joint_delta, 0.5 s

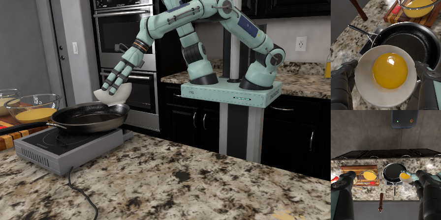R joints -11 10 1 51 -76 136 -135, 522 -356 1512, 24 -2 -97, 9 100 0, 152, tips 0 -92 177, 15 90 178, -15 90 178. L joints -40 61 -29 57 10 43 33, 825 -146 1144, 51 -34 -79, -77 -58 -25, 142, tips 0 82 179, 15 -83 179, -15 -83 179. Torso joints 591. Camera 1535 627 1371, -77 -57 -30, -59 81 -4

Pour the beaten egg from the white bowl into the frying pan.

R500499500501501499501500 L476532461448444551490485t500477505i500522504m500521504
